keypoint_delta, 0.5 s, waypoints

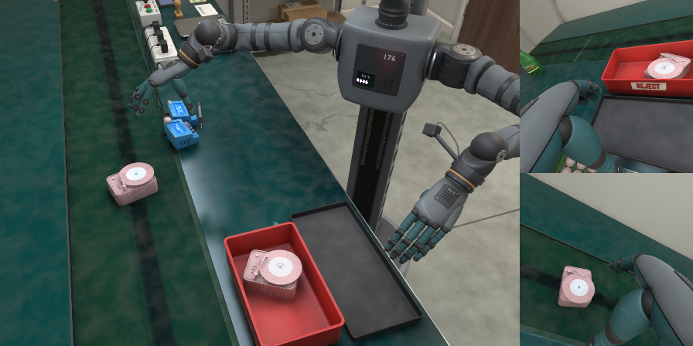R -235 673 996, -7 97 -23, -97 -12 -20, 96, tips 15 -18 121, 22 113 121, 4 116 124, -15 130 111, -36 120 89. L 292 717 642, -31 95 11, 59 10 80, 96, tips 10 11 123, 21 -116 118, 4 -115 124, -14 -116 119, -28 -114 95. Camera 867, 0 66 75, 100 0 0

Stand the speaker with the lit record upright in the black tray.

R465530478484492445481494525t500500500i500504497m500500501r500500500l500500500 L500501500500501500500501500t500500500i500501500m499500500r499500500l500500500
